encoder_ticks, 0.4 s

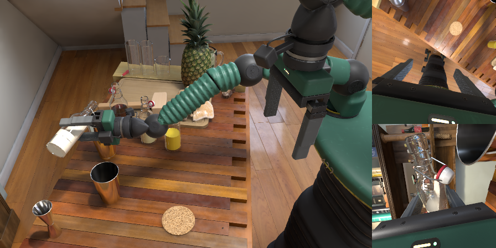R joints 12 77 26 48 15 -35 44, 906 -279 1219, 97 -23 -6, -10 -14 -99, 56. L joints -14 10 2 72 0 98 16, 443 88 1442, 0 0 -100, 0 -100 0, 110. Torso joints 830. Base. Camera 722 471 1830, -17 -74 -65, -97 23 0
2186,2924,2340,2596,2214,1652,2552,56,1889,2165,2076,2867,2042,3159,2234,110,830,0,0,2048

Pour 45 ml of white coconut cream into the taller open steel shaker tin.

2187,2943,2354,2572,2188,1647,2591,46,1889,2164,2076,2868,2043,3159,2234,110,830,0,0,2048
